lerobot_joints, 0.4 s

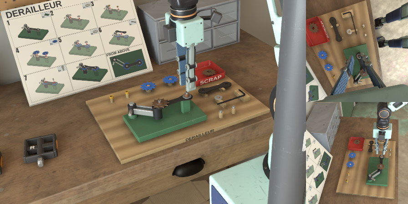R joints -5 16 -1 116 0 48 94, 447 30 1001, 1 -1 -100, -100 0 -1, 25. Torso joints 375. Base. Camera -425 452 1555, 79 -29 -53, -40 -91 -9
{"j1.pos": -4.8, "j2.pos": 15.7, "j3.pos": -0.5, "j4.pos": 115.7, "j5.pos": -0.3, "j6.pos": 48.0, "j7.pos": 94.3, "grip.pos": 18, "t1.pos": 374.7, "forward.pos": 0.0, "left.pos": 0.0, "turn_left.pos": 0.0}

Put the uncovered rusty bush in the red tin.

{"j1.pos": -5.4, "j2.pos": 15.3, "j3.pos": -0.2, "j4.pos": 116.9, "j5.pos": 0.0, "j6.pos": 47.8, "j7.pos": 95.0, "grip.pos": 18, "t1.pos": 374.7, "forward.pos": 0.0, "left.pos": -0.1, "turn_left.pos": 0.0}
